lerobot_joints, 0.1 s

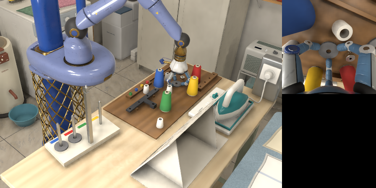R joints -37 48 -10 90 11 44 -56, 510 259 12, 0 0 -100, 22 98 0, 48, tips 0 -33 136, 27 15 133, -27 15 133. Torso joints 594. Base. Camera 1142 -930 916, -47 65 -59, 79 61 4
{"j1.pos": -37.0, "j2.pos": 47.9, "j3.pos": -10.3, "j4.pos": 89.7, "j5.pos": 11.2, "j6.pos": 43.6, "j7.pos": -55.5, "grip.pos": 34, "thumb_x.pos": 0.0, "thumb_y.pos": -33.5, "thumb_z.pos": 135.6, "index_x.pos": 27.2, "index_y.pos": 15.4, "index_z.pos": 132.8, "middle_x.pos": -26.8, "middle_y.pos": 15.2, "middle_z.pos": 132.6, "t1.pos": 593.8, "forward.pos": 0.0, "left.pos": 0.0, "turn_left.pos": 0.0}

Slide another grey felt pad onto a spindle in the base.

{"j1.pos": -37.0, "j2.pos": 47.9, "j3.pos": -10.3, "j4.pos": 89.6, "j5.pos": 11.2, "j6.pos": 43.6, "j7.pos": -55.5, "grip.pos": 23, "thumb_x.pos": 0.0, "thumb_y.pos": -28.4, "thumb_z.pos": 134.0, "index_x.pos": 22.0, "index_y.pos": 11.5, "index_z.pos": 130.4, "middle_x.pos": -22.1, "middle_y.pos": 11.9, "middle_z.pos": 130.3, "t1.pos": 593.8, "forward.pos": -0.1, "left.pos": -0.2, "turn_left.pos": 0.0}
